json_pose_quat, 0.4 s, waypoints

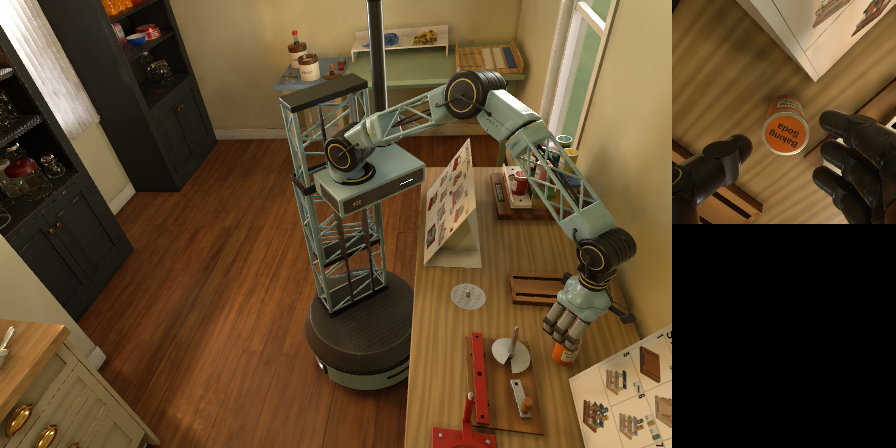R 865 168 130, 0 0 -100, 4 -100 0, 63, tips 0 -42 176, 30 40 178, 0 45 178, -30 41 178. Base. Camera 1201 -566 1084, -71 29 -64, 47 87 -12
{"arm": {"position": [0.865, 0.168, 0.130], "rotation": [0.002, -1.000, -0.018, 0.001], "gripper": 0.063, "thumb": [0.000, -0.042, 0.176], "index": [0.030, 0.040, 0.178], "middle": [0.000, 0.045, 0.178], "ring": [-0.030, 0.041, 0.178]}, "base": [0.000, 0.000, 0.000]}

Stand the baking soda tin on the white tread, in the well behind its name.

{"arm": {"position": [0.864, 0.169, 0.075], "rotation": [0.002, -1.000, -0.023, 0.002], "gripper": 0.072, "thumb": [0.000, -0.049, 0.176], "index": [0.030, 0.046, 0.178], "middle": [0.000, 0.047, 0.178], "ring": [-0.030, 0.047, 0.178]}}
